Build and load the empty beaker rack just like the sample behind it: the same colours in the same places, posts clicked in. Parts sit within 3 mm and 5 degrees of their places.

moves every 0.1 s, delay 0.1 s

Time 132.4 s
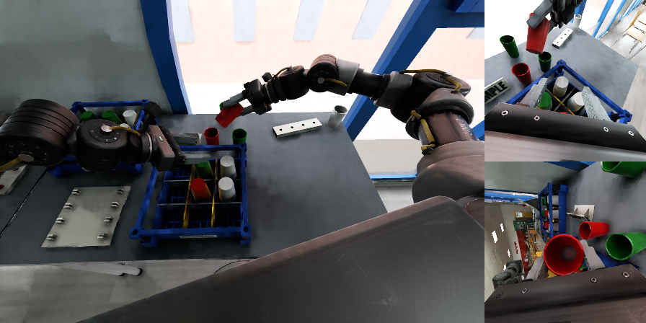C554 R491595374409541500540588524056e607560340 L475590333570553548557501418068e369556283 E483554

R504480474478499533500 L509457523519497473500e498548480
R504480474478499533500 L509466521516497477500
R505481476480499530500 L511482517511498485500
R506483479482499527500 L512496514506499492500
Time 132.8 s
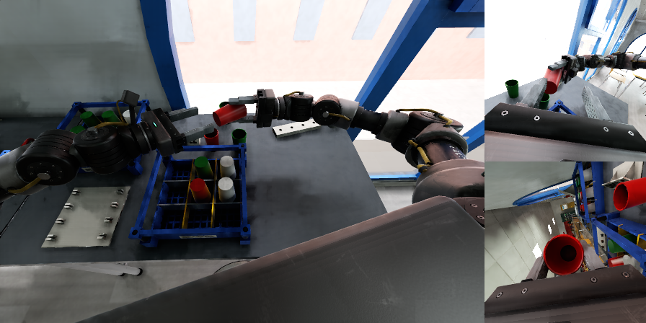C554 R493587364400494492495600494056e614579330 L479573342580513559560500420068e367575275 E483554

R505487483486500522500 L509501508
R504491489490500516500
R501495495495500508500 L500500500
hold
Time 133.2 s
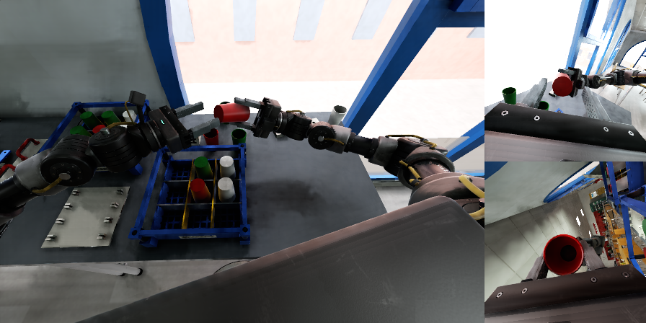C554 R494582357406466495468592476056e614593322 L482573344580507560560500420068e370581276 E483554

R500500500
hold
hold
hold
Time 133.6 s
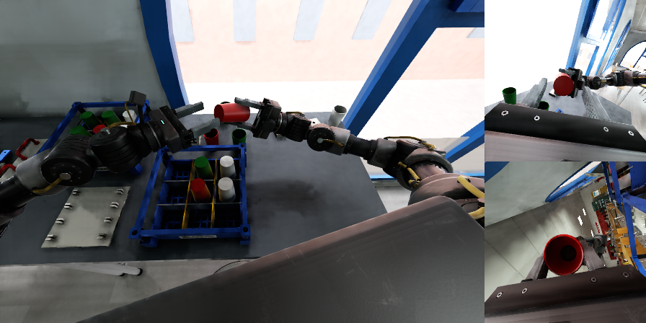C554 R495582357406466496468591476056e613594321 L482573345580507560560500420068e371581276 E483554

hold
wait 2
R499500499
hold
hold
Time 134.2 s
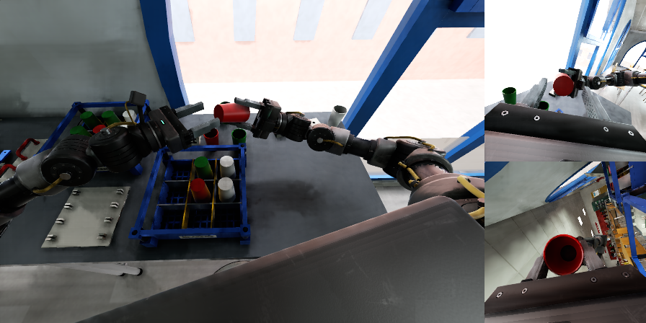C554 R494582357406466496468592476056e613594321 L482573345580507560560500420068e371581276 E483554

hold
L505504504501500499500
L511508509501500498500
L516510512501500498500
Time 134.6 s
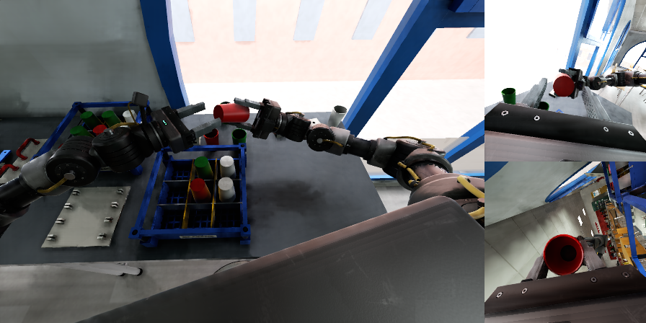C554 R494582357406466496468592476056e613594322 L484575346580506560560500420068e372582276 E483554

L518510512
L516509511
L511505508500500500460
L506503505500500500460
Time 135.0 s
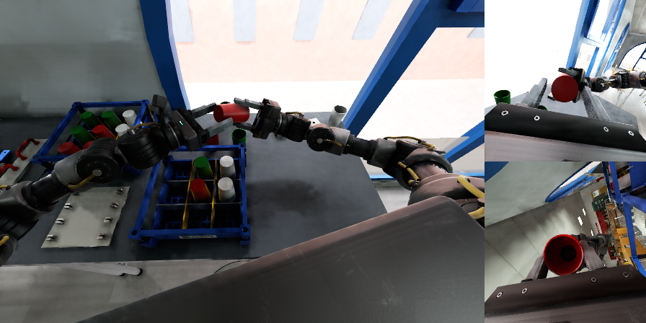C554 R494582357406466496468591476056e613594321 L490578351580505560560500420068e378587280 E483554

L503502503500500500460
L501501501500500500460
L500500500500500500460
L500500500500500500490
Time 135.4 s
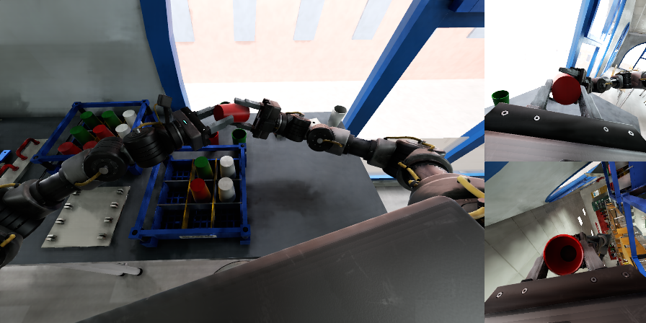C554 R494582357406466496468592476056e613594321 L492579352580505560560500420048e381588282 E483554

L500500500500500500490
L500500500500500500490
hold
hold
hold
R500499500500500500520
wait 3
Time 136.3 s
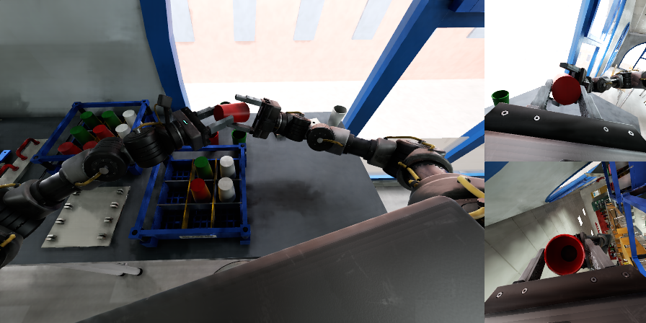C554 R494582357406466496468592476076e613594322 L492579352580505560560500420048e381588282 E483554

hold
hold
R504501494
R512501485
R519501476 L496498495500501501500
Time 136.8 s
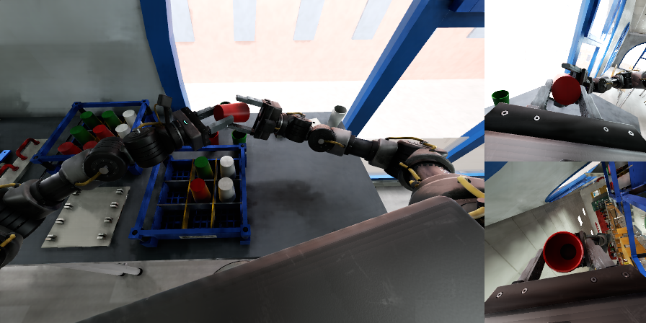C554 R496582355406466496468592476076e614594321 L492579352580505560560500420048e381588282 E483554

R522500471501500499500 L489494487500502503500
R519501475503500496500 L485495479501507507500
R513503485507501492500 L486501473501513513500
R505506501511502486500 L489509469501518518500
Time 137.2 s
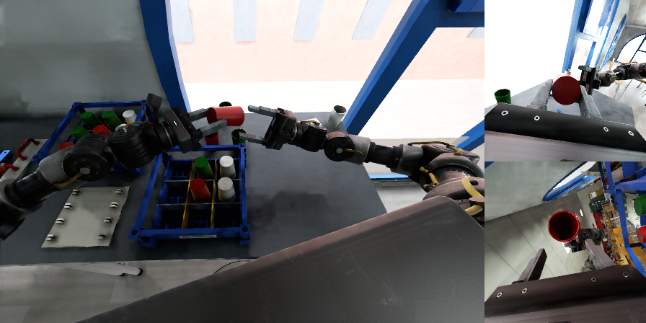C554 R504583345405470495472594479076e624590315 L487578346584511554554505416048e375584280 E483554

R498508517516502480500e505468515 L491514466501523523500
R492509527519503475500e497465523 L491518464501525526500
R489509534521504473500 L489519463501526527500
R489509537522504471500 L487518461501526528500e503448514
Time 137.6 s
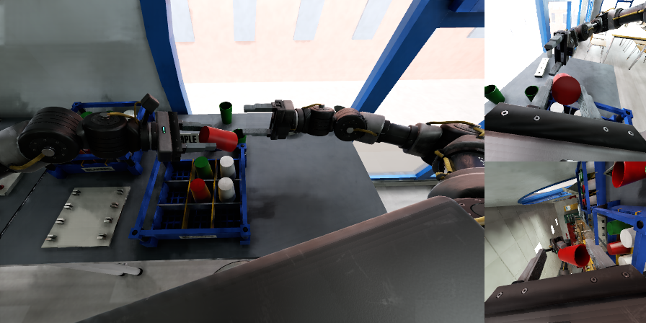C554 R502586353400502496501600503076e627578319 L483584331588539526520520404048e368566280 E483554

R491509538522504471500 L486518461501526528500e510448518
R492508539522505471500 L486518462501526527500
R492509539522505471500 L487517463501526527500
R493509541523504470500 L486516463501526528500
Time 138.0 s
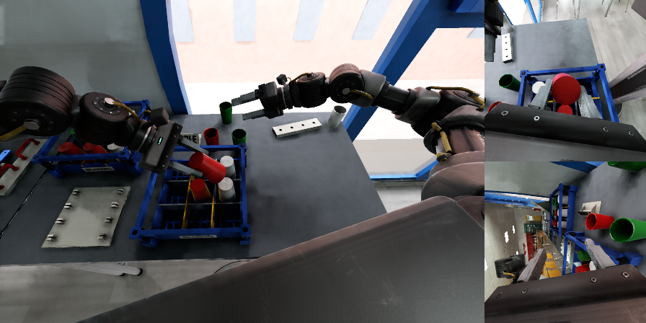C554 R498590370410541510542584533076e618566331 L477592315571571497475521405048e371546287 E483554

R494509543522504471500 L483515464501526527500
R493511543522505471500 L483516468500523524500
R492514543522505472500 L487520474500519520500
R491517540519505474500e450479520 L491528482501513514500
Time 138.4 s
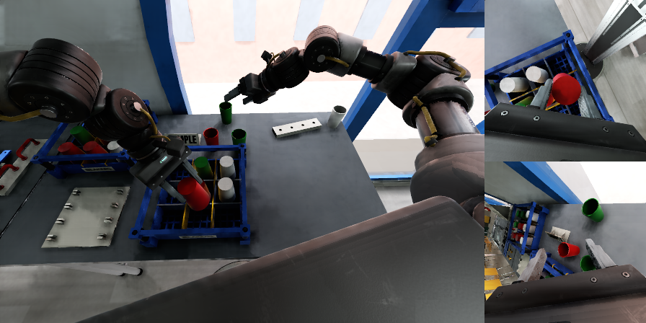C554 R496595388435568533573545552076e601553343 L471599301536591479439506421048e384530296 E483554

R490522537516504478500 L495537490500507508500
R490525531513503483500 L497538497
R491529526510502488500 L499531500
R491531522507502492500 L500520500
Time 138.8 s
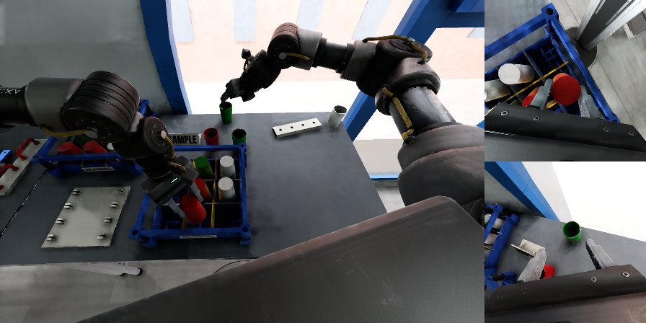C554 R492604403458575552584509554076e582548350 L469613297525594476432499427048e393535301 E483554

R492533517504502495500 L501508500501500500500
R492531513503501497500
R493528508
R495519504
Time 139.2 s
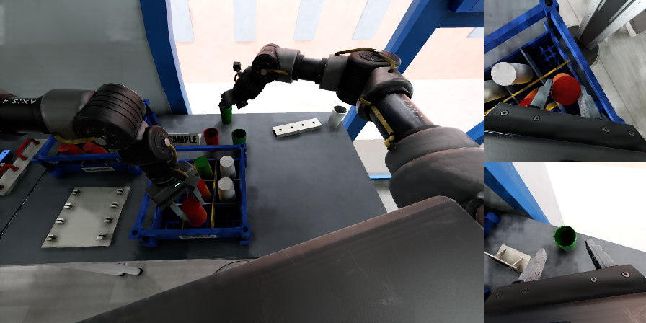C554 R489616411465574557585499553076e572554351 L469617297525594477432500427048e393539302 E483554

hold
R500502500
hold
hold
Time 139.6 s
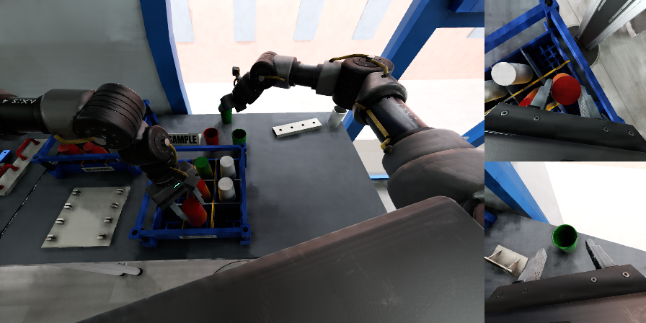C554 R488620411465574557585499553076e571557351 L469617297525594477432500427048e393539302 E483554

hold
R496509506 L500510500499500500500
R493518512 L501520499498501500500e504514503
R490523516 L501523500e502515504
R488523517 L500521500e502513502
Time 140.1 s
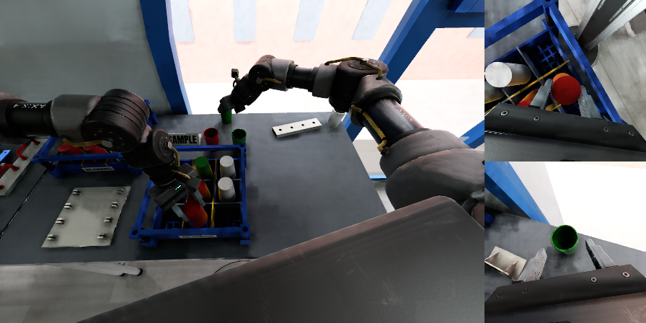C554 R487623414465574557585500553076e568559351 L469621297525594475431499427048e393542303 E483554

R489519515 L499516500
R492514511500500500460 L499510499
R496508507500500500460 L500504499
R498504503500500500460
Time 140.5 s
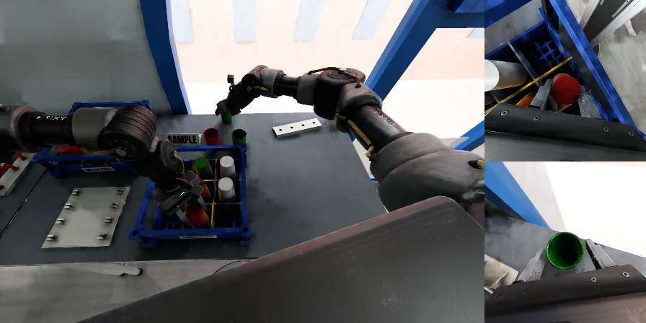C554 R483632420465575556585500553076e560564350 L469628297525594475431499428048e394547303 E483554

R500502501500500501460
R500501500500500501490
R500501500500500500490
R500501500500500499490
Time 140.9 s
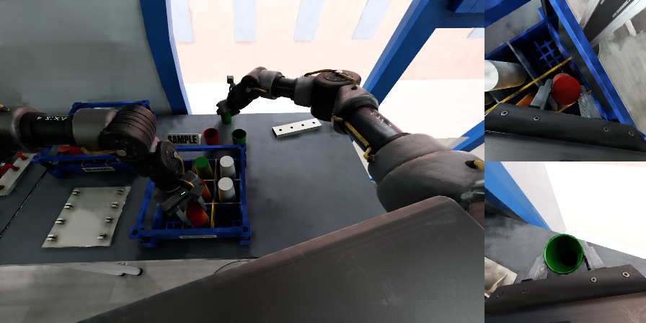C554 R482633422464574556585501553055e558565350 L469628297525594475431499428048e394547303 E483554

hold
hold
hold
R500488501 L500501500500500500514
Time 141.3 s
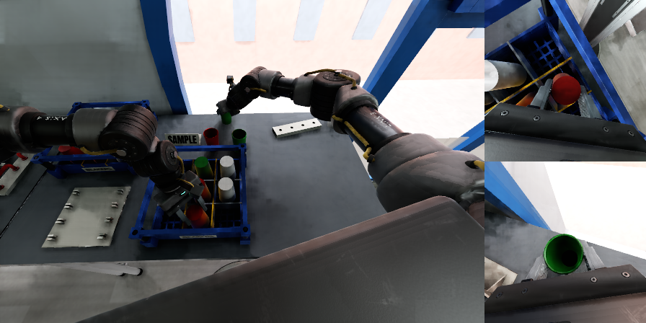C554 R482633421464574556585500553055e558564350 L469628297525594475431499428048e394547303 E483554

R501473501500500501500 L500501500500500500512
R502459497499500503500
R503455491496500506500 L500498499
R503461481491500513500 L500487499
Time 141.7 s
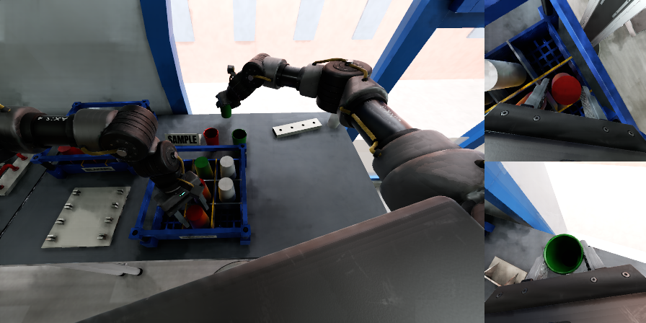C554 R483621420462574556585503553055e561559351 L469629297525593475431499428060e394547303 E483554

R503472472486499520500 L500474501500499499508
R504479464482499526500 L502466506500495495500
R505482460479498529500 L505464512499489490500
R506482456478498531500 L508465520499483483500
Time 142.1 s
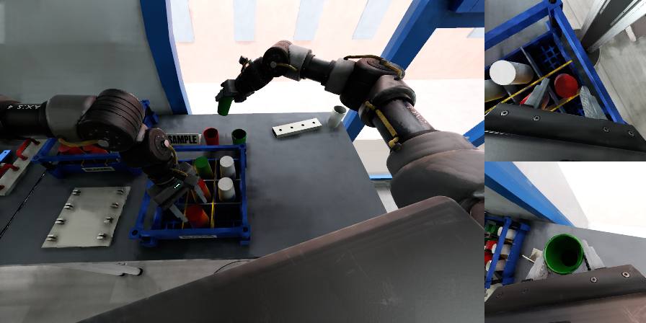C554 R484609408440569540578539549055e577558350 L469618299531592476435502424060e391541301 E483554

R505480455478498532500e551527480 L509468526499478478500
R506479455478498532500 L508469530498474474500
R506479456478498532500 L508468532499473473500
R507478458478498532500 L508467533499473473500
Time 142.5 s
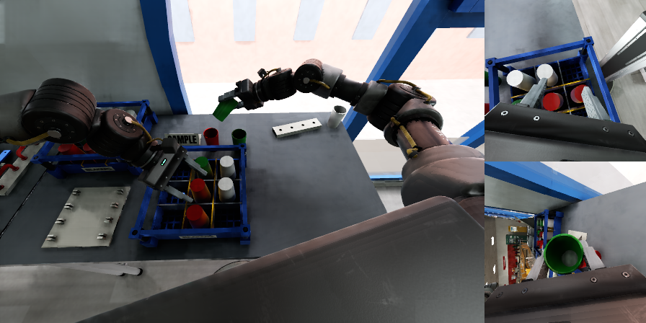C554 R487601389413545520549582530055e598569342 L473603310564576491467517407068e375546290 E483554

R509477459478499533500 L508465534499473473500
R510476459479499533500 L507465534499472472500
R510476459479499532500 L507465535499472472500e488534477
R509477462480498530500 L505465535499473472500e494531483
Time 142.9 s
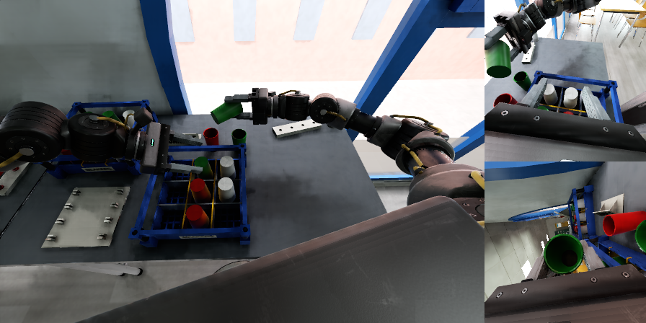C554 R490591372401505511505600501055e611585329 L476589325586546521513519403068e364559277 E483554

R509480467482499527500 L504466535499473473500e501534489
R508485476486499521500 L504471532499476476500
R506489483491499515500 L506478529500480480500
R503495491495500508500 L510490523500486487500
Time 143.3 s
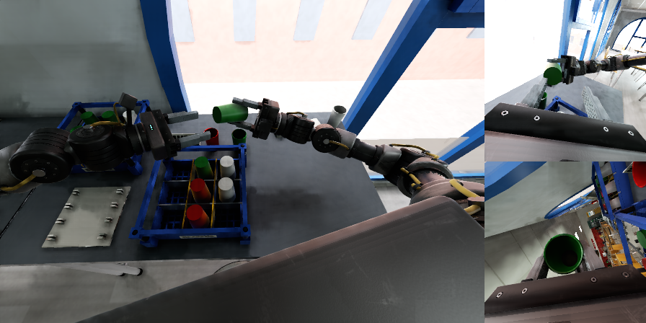C554 R494583360404474512472593478055e615598317 L478575339584515552552506414068e364572273 E483554

R500498497 L513500517500492493500
L510503510500497497500
hold
hold
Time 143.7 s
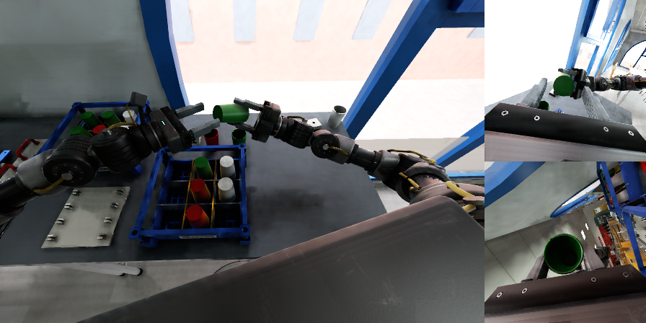C554 R494582358406470513467591475055e614601314 L482574345580507560560500420068e370580276 E483554

hold
hold
L510505506501500499500
L518510512502500498500
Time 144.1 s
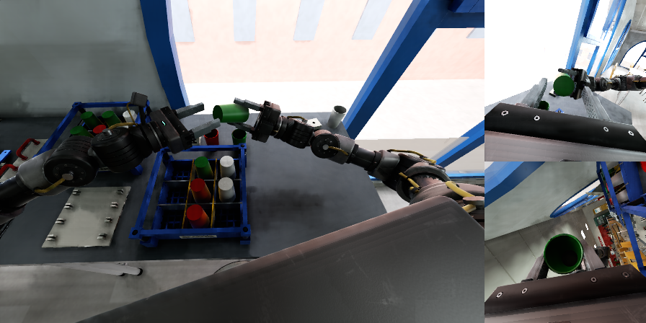C554 R494582358406470513468591475055e615601315 L483574345580507560560500420068e371581276 E483554

L521512514501500498500
L517510512500499499460
L511506508500499500460
L505502504500500500460
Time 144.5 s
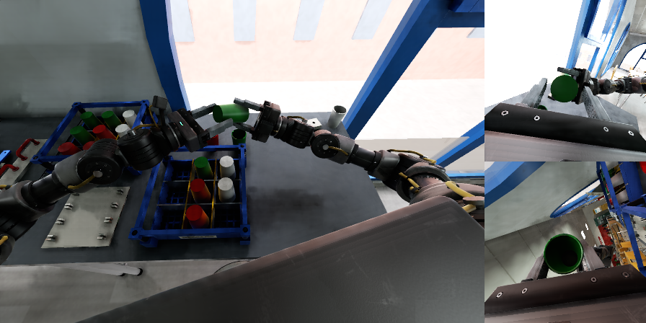C554 R494583358406470513468591475055e614601315 L490579350580505560560500420068e378587280 E483554

L502500501500500500460
L501500499500500500460
L501500499500500500490
L501500500500500500490
L500500500500500500490
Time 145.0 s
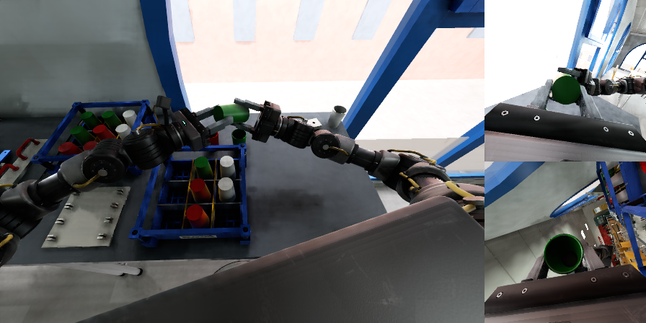C554 R494583358405470513468591475055e615601315 L491579351579505561561500421048e380587282 E483554

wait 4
R500500500500500500521
hold
hold
hold
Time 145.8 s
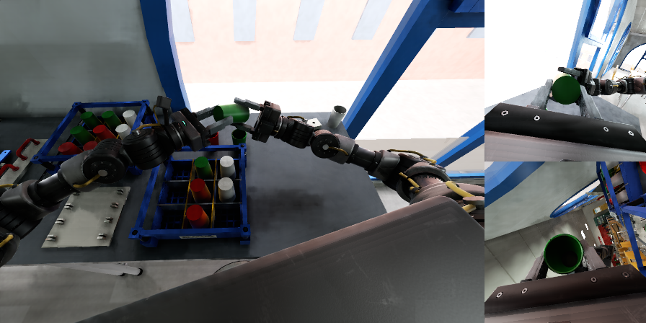C554 R494583358405470513468591475065e615601315 L491579351579505561561500421048e380588282 E483554

hold
hold
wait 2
R504500494
R511500483
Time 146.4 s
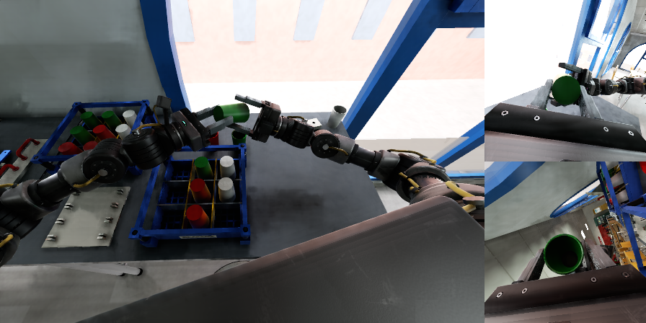C554 R494583358405470513468591475076e615601315 L491579351579505561561500421048e380587282 E483554

R518501475502500500500 L496498496500501501500
R522502473504499499500e525488485 L487495489499501503500
R519505481509497497500e521483493 L477498486496503508500
R511508495516496494500 L470508487492505516500
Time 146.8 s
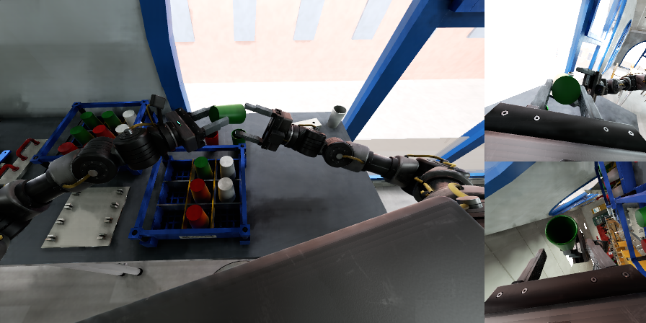C554 R502583348405471511469593479076e622598309 L487578349580508560560501420048e377585280 E483554

R506513508524494490500 L466517490488507523500
R505517514530492487500 L463523493485509528500
R506518517533492487500 L460526494483509532500e492432509
R506518517534492486500 L458526493483509533500
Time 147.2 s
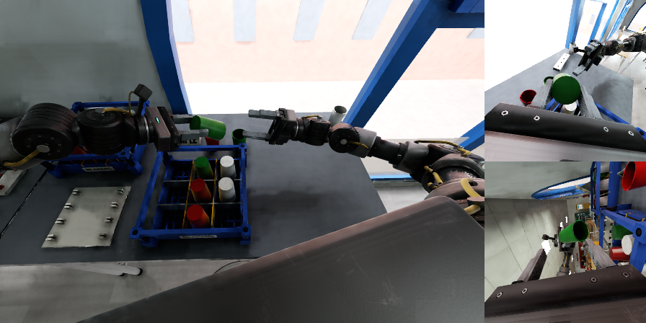C554 R505589351401485493484598514076e626590313 L473586344577545546549505413048e367564279 E483554

R506518516534492486500 L458524491483509533500
R506517517534492486500 L458521491483509532500
R506519519534492485500 L460521492485508530500
R507519520534492485500 L467523494488507525500
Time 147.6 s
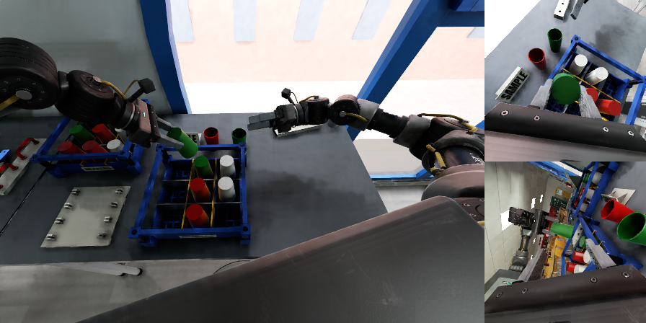C554 R508596359403512481498581559076e623578324 L455595341551583522535503406048e371540286 E483554

R508519520535492485500 L477530496491505518500
R508519520534492485500e490470516 L489538498495502509500
R507519521534492486500 L496540499
R506518520533492486500 L499532499500500501500
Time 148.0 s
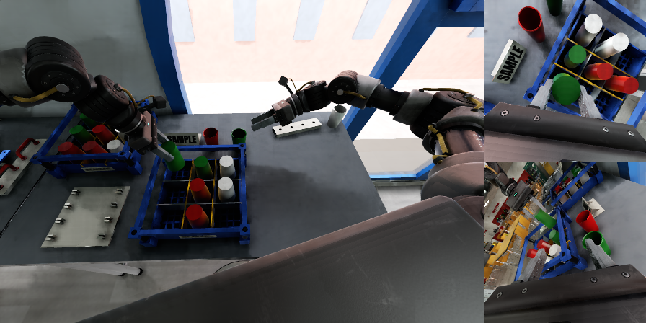C554 R511605368411542484503542591076e618567331 L447610339533594510529500404048e378536292 E483554

R503522517529493487500 L500520500
R498525513522495490500 L501507500
R494527509514497494500
R491525505508498497500
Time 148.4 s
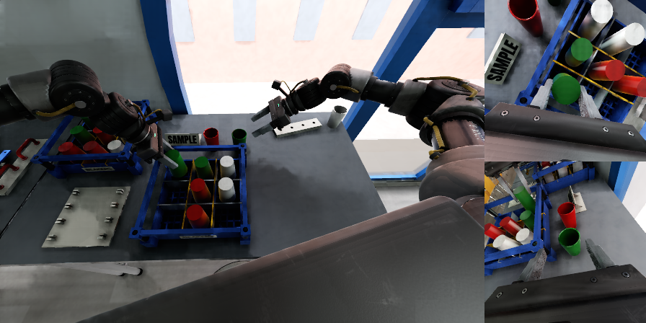C554 R511616375420560495498504600076e614562335 L447617340533594510529500404048e379542293 E483554

R492517502
R496508500 L499500500
R500501499
hold
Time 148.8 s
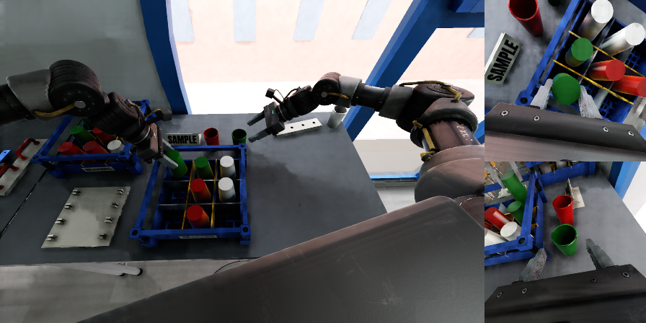C554 R509622376421561497496500600076e611565337 L447617340533594510529500404048e379542293 E483554

hold
hold
hold
R491506500 L500509501500500499500
R482513500 L500519503500501498500
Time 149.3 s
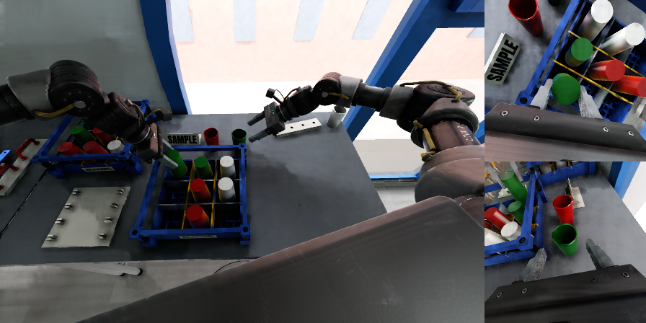C554 R509622375421561497496500600076e611565337 L447617340533594510529500404048e379542293 E483554

R475518500 L499523503
R473519500 L499521502
R478516499 L500516500
R485512498500500500460 L500510499
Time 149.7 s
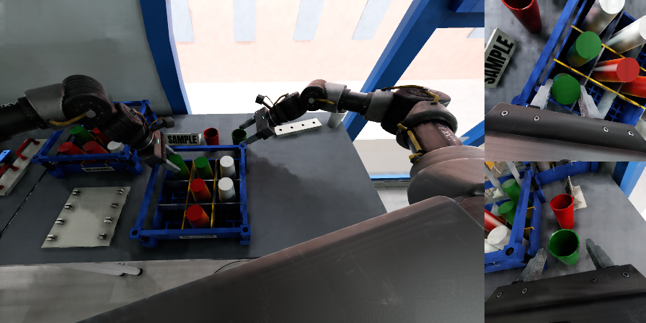C554 R500628375421561497496500600076e603570339 L447625340534593509528499404048e379548293 E483554

R492507499501500500460
R496504500501500500460
R498501500500500500460
R499500499500500500460
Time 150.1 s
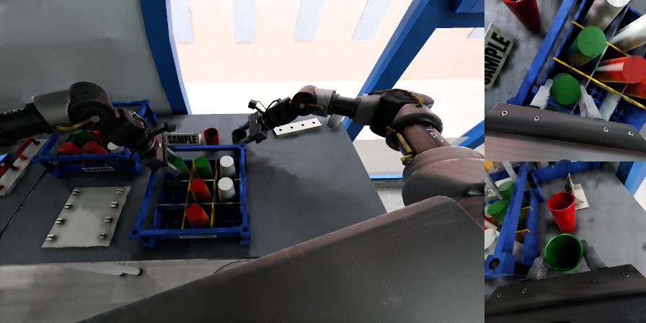C554 R495632375421561497496500600054e599572341 L447628341534593510528500404048e379550293 E483554

R500500499500500500490
R500500500500500500490
R500500500500500500490
hold
hold
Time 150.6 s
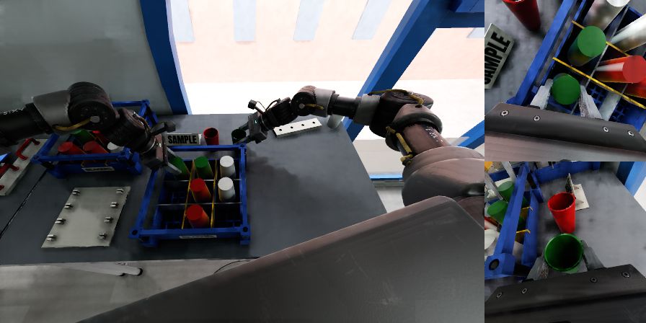C554 R495632375421561497496499600054e599572341 L447628341535593510528500404048e379550293 E483554

hold
R500488499 L500501500499500500514
R500474499499500500500 L500501500499500500512
R500460500498501500500
R500452499496501501500 L500498499
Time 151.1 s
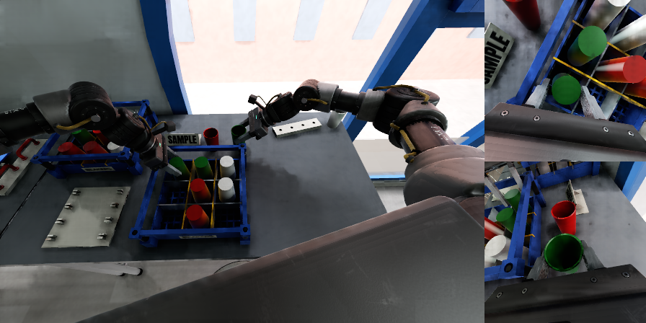C554 R495625375421561497497500600054e600570341 L447628341535593509528499404062e379550293 E483554

R500454496490503505500 L500486499
R499460493484505508500 L501473500501499499508
R499469490477507511500 L507462500504498494500
R498476489472509514500 L515458499507496487500
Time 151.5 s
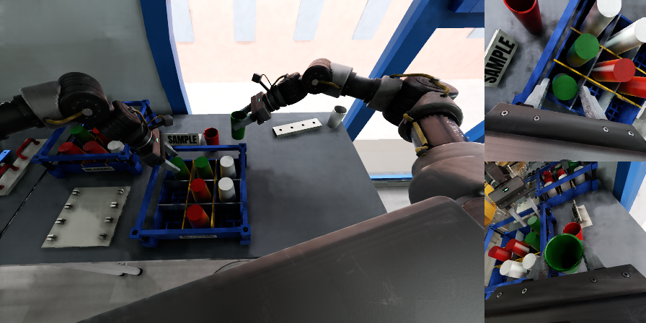C554 R495606373416554492502518598054e604564341 L448621341536593510529499404064e379547293 E483554

R497481488469510515500 L525456500511493479500e473505476
R498483488468511516500 L532454500514491472500e471518471
R498485488468511516500 L534452500516491468500e473529469
R499486489468511516500e513530481 L534451501517491467500
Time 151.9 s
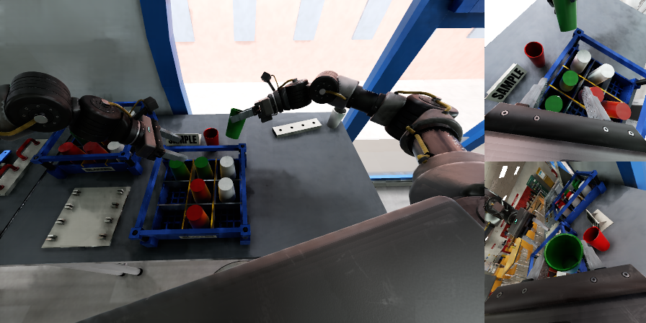C554 R494599368405529487507561579054e609572336 L459602340561573530540504408068e369548283 E483554

R500485490469510515500 L534450502517490467500
R500485490469510516500 L533450502517490467500
R500487491468511516500 L530457502515491470500
R501487492468511515500 L526467504512493476500
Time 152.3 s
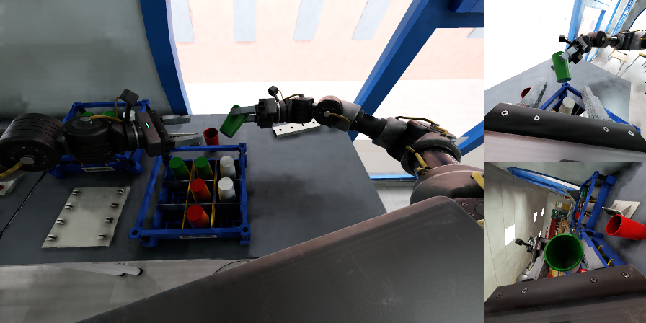C554 R494592364400502494499591542054e614584328 L473581341580529553554504416068e363564274 E483554

R501486493468511515500 L523482507508495484500
R501486493469511516500 L520496510504497491500
R501488493472510515500 L512502507502499496500
R501490494475509512500 L504501502
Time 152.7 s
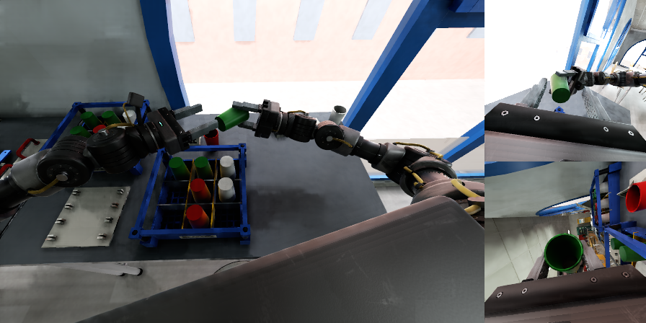C554 R494586361403481515481598498054e616597317 L482574344580508560560500420068e369579275 E483554

R501492495480506509500
R500494496487504507500
R500498498494502504500
R501499500498501501500
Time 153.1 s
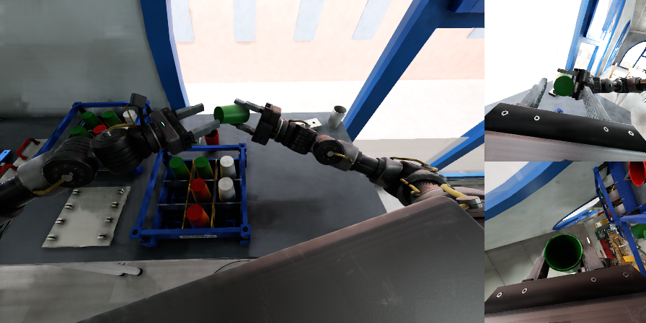C554 R495583359407475528468592476054e616604311 L482574344580507560560500420068e370581276 E483554

hold
hold
hold
L506503504500499500500
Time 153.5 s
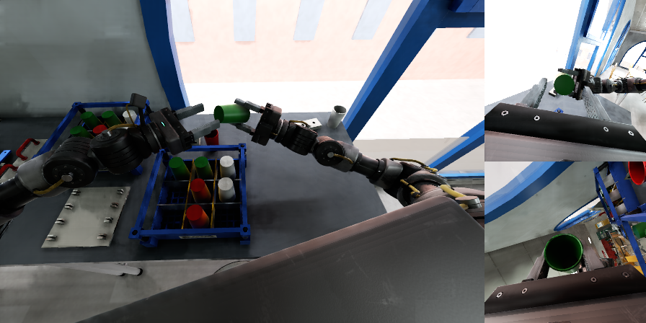C554 R495583359408475529467591475054e616605310 L482574344580507560560500420068e370581276 E483554

L512506508500498500500
L517509511
R500500500 L518509513
L516507511
